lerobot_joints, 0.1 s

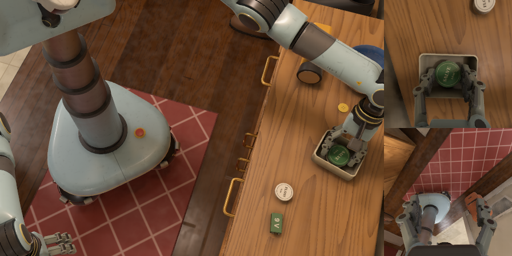R joints 30 0 87 0 -116 0, 512 -241 822, -2 0 -100, 0 -100 0, 104. L joints 62 30 21 -145 84 -90, 616 498 843, 18 -30 -94, -87 -50 0, 54. Torso joints 432. Camera 787 -3 1847, -37 19 -91, 46 89 0
{"right_j1.pos": 29.8, "right_j2.pos": 0.1, "right_j3.pos": 87.0, "right_j4.pos": 0.1, "right_j5.pos": -115.6, "right_j6.pos": 0.0, "right_grip.pos": 100, "left_j1.pos": 62.2, "left_j2.pos": 30.1, "left_j3.pos": 21.1, "left_j4.pos": -144.9, "left_j5.pos": 84.0, "left_j6.pos": -90.2, "left_grip.pos": 52, "t1.pos": 432.3}

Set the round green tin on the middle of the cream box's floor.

{"right_j1.pos": 29.8, "right_j2.pos": 0.1, "right_j3.pos": 86.9, "right_j4.pos": 0.1, "right_j5.pos": -115.6, "right_j6.pos": 0.0, "right_grip.pos": 100, "left_j1.pos": 62.6, "left_j2.pos": 30.0, "left_j3.pos": 20.5, "left_j4.pos": -145.1, "left_j5.pos": 83.7, "left_j6.pos": -90.3, "left_grip.pos": 43, "t1.pos": 432.3}
